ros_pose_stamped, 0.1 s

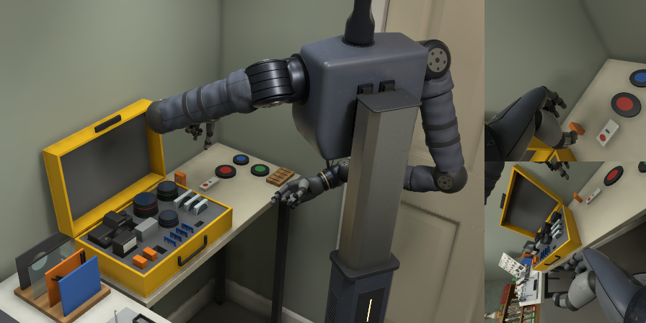R 174 112 159, -51 85 -9, 78 42 -47, 35, tips 15 12 124, 15 81 125, 7 44 74, -10 41 66, -21 39 59. L 562 236 171, 0 13 -99, -97 -24 -3, 33, tips 15 -14 124, 15 -79 126, 6 -43 75, -10 -40 66, -22 -39 60. Base. Camera -1263 836 1290, 78 -32 -53, -37 -93 3
right_pose: {position: {x: 0.1743, y: 0.1119, z: 0.1591}, orientation: {x: -0.508, y: -0.536, z: -0.181, w: 0.650}}
right_gripper: {position: 0.0353}
right_thumb: {thumb_x: 0.0149, thumb_y: 0.0123, thumb_z: 0.1243}
right_index: {index_x: 0.0146, index_y: 0.0813, index_z: 0.1252}
right_middle: {middle_x: 0.0065, middle_y: 0.0439, middle_z: 0.0738}
right_ring: {ring_x: -0.0098, ring_y: 0.0405, ring_z: 0.0656}
right_little: {little_x: -0.0211, little_y: 0.0387, little_z: 0.0594}
left_pose: {position: {x: 0.5619, y: 0.2365, z: 0.1714}, orientation: {x: -0.785, y: 0.616, z: 0.040, w: 0.053}}
left_gripper: {position: 0.0325}
left_thumb: {thumb_x: 0.0153, thumb_y: -0.0138, thumb_z: 0.1243}
left_index: {index_x: 0.0153, index_y: -0.0792, index_z: 0.1256}
left_middle: {middle_x: 0.0061, middle_y: -0.0434, middle_z: 0.0746}
left_ring: {ring_x: -0.0101, ring_y: -0.0403, ring_z: 0.0664}
left_little: {little_x: -0.0216, little_y: -0.0387, little_z: 0.0598}
base: {forward: 0.0000, left: 0.0000, turn_left: 0.000}

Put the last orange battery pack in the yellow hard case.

right_pose: {position: {x: 0.1743, y: 0.1119, z: 0.1592}, orientation: {x: -0.508, y: -0.536, z: -0.181, w: 0.650}}
right_thumb: {thumb_x: 0.0150, thumb_y: 0.0122, thumb_z: 0.1243}
right_index: {index_x: 0.0146, index_y: 0.0815, index_z: 0.1252}
right_middle: {middle_x: 0.0065, middle_y: 0.0440, middle_z: 0.0738}
right_ring: {ring_x: -0.0099, ring_y: 0.0406, ring_z: 0.0654}
right_little: {little_x: -0.0208, little_y: 0.0387, little_z: 0.0594}
left_pose: {position: {x: 0.5645, y: 0.2605, z: 0.1408}, orientation: {x: -0.813, y: 0.571, z: 0.091, w: 0.070}}
left_gripper: {position: 0.0338}
left_thumb: {thumb_x: 0.0153, thumb_y: -0.0128, thumb_z: 0.1244}
left_index: {index_x: 0.0153, index_y: -0.0799, index_z: 0.1257}
left_middle: {middle_x: 0.0061, middle_y: -0.0434, middle_z: 0.0749}
left_ring: {ring_x: -0.0101, ring_y: -0.0403, ring_z: 0.0667}
left_little: {little_x: -0.0209, little_y: -0.0388, little_z: 0.0597}
